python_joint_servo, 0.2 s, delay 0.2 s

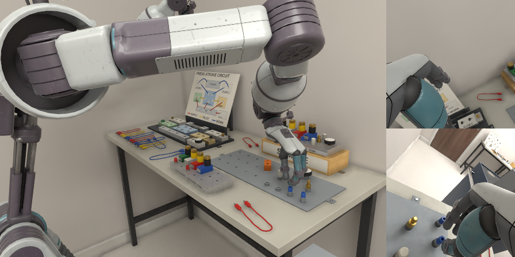R joints 113 41 -129 95 -96 96 -21, 640 -369 925, -9 -3 -100, -31 -95 6, 17, tips 21 39 153, 33 77 155, 9 77 155. L joints 91 35 -45 102 52 -105 45, 753 158 1326, 0 0 -100, -100 0 0, 119, tips 22 14 152, 30 -130 154, 6 -130 154. Torso joints 534. Camera -125 -869 1372, 58 76 -29, 78 -62 -7
right.servo_j([1.979, 0.718, -2.250, 1.654, -1.672, 1.674, -0.362])
right.gripper.move(0.017)
right.move_thumb(0.021, 0.039, 0.153)
right.move_index(0.033, 0.077, 0.155)
right.move_middle(0.009, 0.077, 0.155)
left.servo_j([1.585, 0.612, -0.779, 1.778, 0.909, -1.832, 0.782])
left.gripper.move(0.119)
left.move_thumb(0.022, 0.014, 0.152)
left.move_index(0.030, -0.130, 0.154)
left.move_middle(0.006, -0.130, 0.154)
torso.move(0.534)

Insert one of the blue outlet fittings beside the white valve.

right.servo_j([1.972, 0.716, -2.253, 1.649, -1.682, 1.666, -0.359])
right.move_index(0.034, 0.077, 0.155)
left.servo_j([1.584, 0.611, -0.780, 1.776, 0.909, -1.832, 0.782])
